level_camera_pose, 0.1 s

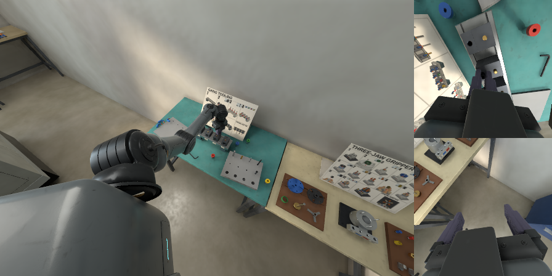R 431 696 -267, 62 79 4, 20 -11 -97, 94. L 86 817 611, -1 100 0, -88 -1 -48, 11. Base. Head 76 56. Camera 1800, 0 83 56, 100 0 0
R608674183562579504520489403094 L522704403499600500412499452011 B500500500 E500500

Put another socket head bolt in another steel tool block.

L522704403499600500412500452000
